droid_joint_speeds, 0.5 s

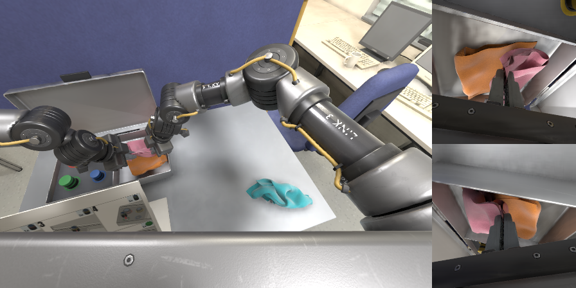R joints 91 -18 -113 77 -39 -1 62, 454 241 58, 6 48 -87, -81 -49 -33, 3. L joints 96 62 -121 135 -48 -35 80, 432 320 57, 41 -15 -90, 86 38 33, 4. Torso joints 715. Base. Head 0 56. Camera 121 0 598, 56 0 -83, 0 -100 0

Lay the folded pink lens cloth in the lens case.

[-0.04, 0.01, -0.02, 0.10, 0.03, -0.12, 0.00, 0.99, -0.08, -0.02, -0.04, 0.06, 0.05, -0.17, 0.01, 0.98, -0.001, 0.000, 0.000, 0.000, 0.00, 0.00]
